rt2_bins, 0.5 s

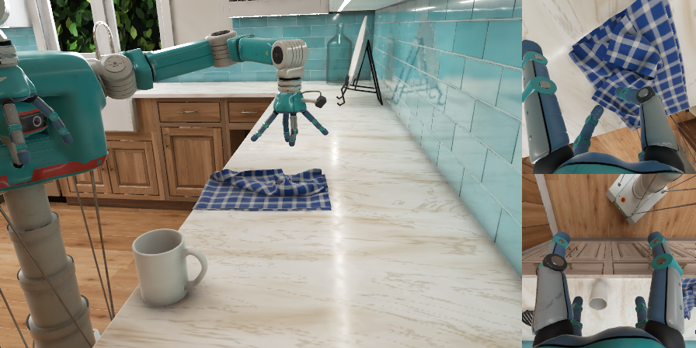R 418 1 233, 0 0 -100, 0 100 0, 126, tips 0 -73 123, 72 0 123, 0 72 123, -72 0 123. L 395 594 124, -1 0 -100, 90 -43 -1, 28, tips 0 21 123, 97 0 108, 0 -20 123, -95 0 110. Camera 1141 -23 401, -77 53 -36, 58 81 -3

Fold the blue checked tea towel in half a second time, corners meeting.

0 128 128 128 128 128 128 0 128 128 128 128 128 128 128 128 128 128 128 128 116 129 116 127 128 129 199 128 128 128 128 128 128 128 128 128 128 128 128
